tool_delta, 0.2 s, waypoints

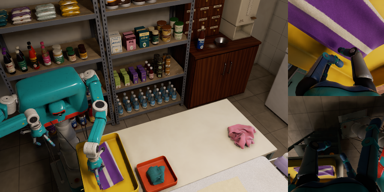R -650 1153 953, 0 100 0, 47 0 88, 36, tips 0 -25 123, 92 0 112, 0 24 123, -96 0 109. L -307 1257 806, 0 100 1, 96 0 28, 17, tips 0 15 123, -14 0 99, 0 -15 124, -96 0 108. Base. Camera 1307, -1 64 76, 100 2 0

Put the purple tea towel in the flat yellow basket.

R500500500500500500501t500500500i503500497m500501500r500500501 L500500500500500500516t500518502i510500511m500500500r514500510 B500500500
